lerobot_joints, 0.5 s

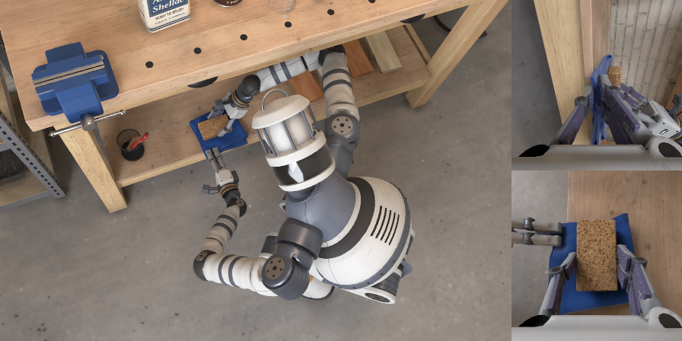R joints 125 71 77 111 79 39 -3, 528 -255 49, 35 36 -87, 71 -71 0, 61. L joints 95 9 70 85 -53 48 -156, 504 -157 10, 70 -69 -18, 13 -13 98, 7. Torso joints 6. Camera 210 491 1664, 7 -37 -93, -92 -39 8
{"right_j1.pos": 125.3, "right_j2.pos": 70.7, "right_j3.pos": 76.7, "right_j4.pos": 110.7, "right_j5.pos": 78.8, "right_j6.pos": 38.6, "right_j7.pos": -3.4, "right_grip.pos": 51, "left_j1.pos": 94.7, "left_j2.pos": 9.1, "left_j3.pos": 69.9, "left_j4.pos": 84.5, "left_j5.pos": -52.6, "left_j6.pos": 48.1, "left_j7.pos": -156.1, "left_grip.pos": 6, "t1.pos": 5.5}

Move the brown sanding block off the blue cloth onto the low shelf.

{"right_j1.pos": 125.4, "right_j2.pos": 70.7, "right_j3.pos": 76.7, "right_j4.pos": 110.5, "right_j5.pos": 79.0, "right_j6.pos": 38.6, "right_j7.pos": -3.7, "right_grip.pos": 43, "left_j1.pos": 94.7, "left_j2.pos": 9.1, "left_j3.pos": 69.9, "left_j4.pos": 84.5, "left_j5.pos": -52.5, "left_j6.pos": 48.1, "left_j7.pos": -156.1, "left_grip.pos": 5, "t1.pos": 5.5}
